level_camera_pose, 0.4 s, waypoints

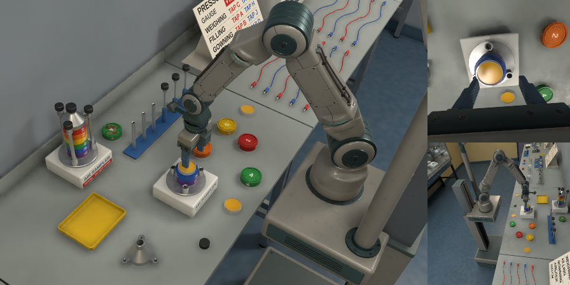R 27 1086 1014, -1 100 0, 52 0 85, 71. Base. Camera 1249, 6 71 70, 100 -8 0
R507771504499600500552500585071 B500500500

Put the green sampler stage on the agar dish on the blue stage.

R522772514500600500550500587077
